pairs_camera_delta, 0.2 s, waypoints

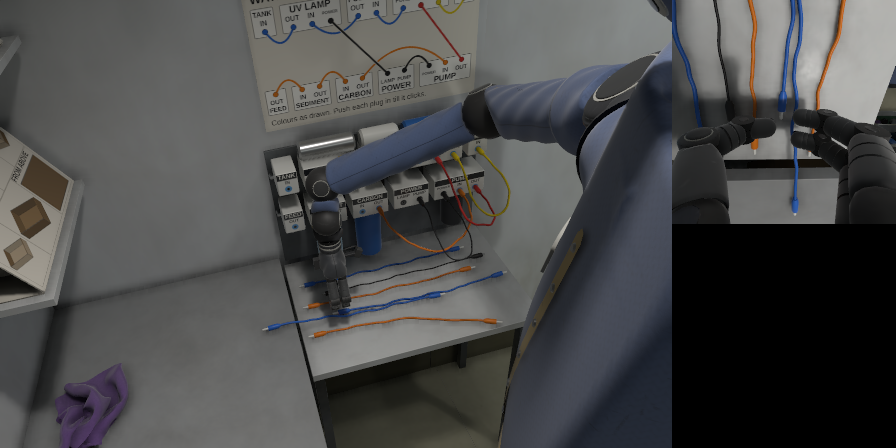R 4 209 1541, 11 82 56, 22 53 -82, 18, tips 0 -21 159, 15 19 160, -15 19 160. Base. Camera 1883, -9 -79 -61

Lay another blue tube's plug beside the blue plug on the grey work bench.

position x=+10 y=+12 z=+11 rotation rx=+0.0 ry=+0.4 rz=+0.3 grip=-1 thumb thumb_x=+0 thumb_y=+0 thumb_z=+0 index index_x=+0 index_y=+0 index_z=+0 middle middle_x=+0 middle_y=-1 middle_z=+0 | base forward=+0 left=+0 turn_left=+0.0
